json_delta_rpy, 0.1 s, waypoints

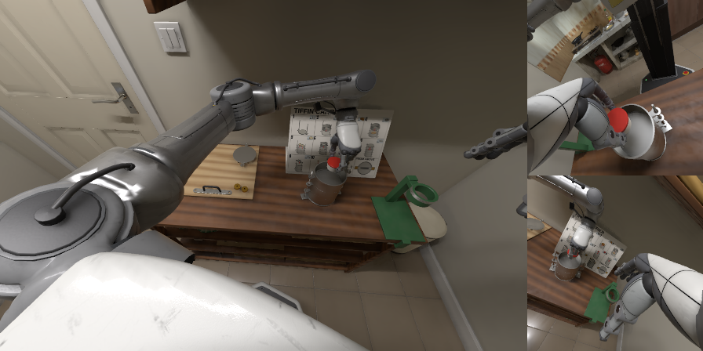R 463 -252 422, 0 0 -100, 97 25 0, 104, tips 9 -10 133, 25 112 135, 7 113 135, -11 113 131. L 614 -16 205, 0 1 -100, 82 57 0, 29, tips 13 -18 134, 16 -78 135, 7 -49 67, -12 -47 60. Base. Head 25 51. Camera 125 30 660, 57 27 -78, 43 -90 0

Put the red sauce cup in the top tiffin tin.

{"right": {"position": {"x": 0.1, "y": -0.4, "z": -0.2}, "rotation": {"roll": -0.1, "pitch": 0.0, "yaw": 0.0}, "thumb": {"thumb_x": 0.0, "thumb_y": 0.1, "thumb_z": 0.0}, "index": {"index_x": 0.0, "index_y": -0.1, "index_z": 0.0}, "ring": {"ring_x": 0.0, "ring_y": -0.1, "ring_z": 0.0}}, "left": {"position": {"x": -0.8, "y": 0.5, "z": -5.5}, "rotation": {"roll": -0.2, "pitch": -0.3, "yaw": 0.3}, "grip": 0.14, "thumb": {"thumb_x": 0.8, "thumb_y": -14.5, "thumb_z": -2.1}, "index": {"index_x": 1.7, "index_y": 14.6, "index_z": -3.0}, "middle": {"middle_x": 0.0, "middle_y": 1.0, "middle_z": 1.3}, "ring": {"ring_x": 0.5, "ring_y": 0.7, "ring_z": 0.3}}, "base": {"forward": 0.8, "left": -0.4, "turn_left": 0.0}, "head": {"pan": -0.2, "tilt": -0.2}}
